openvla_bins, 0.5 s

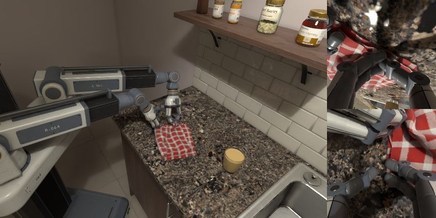R -27 69 1086, 38 50 78, 9 81 -57, 11, tips 0 -15 146, 12 14 147, -12 12 145. L 57 74 1082, 4 99 11, 84 -10 53, 0, tips 0 4 145, 12 -1 146, -12 -6 147. Camera 744, 2 -79 -61

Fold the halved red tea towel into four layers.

128 128 128 128 128 128 30 128 128 128 128 128 128 128 130 129 130 129 130 128 128 128 0 128 128 128 128 128 128 128 128 128
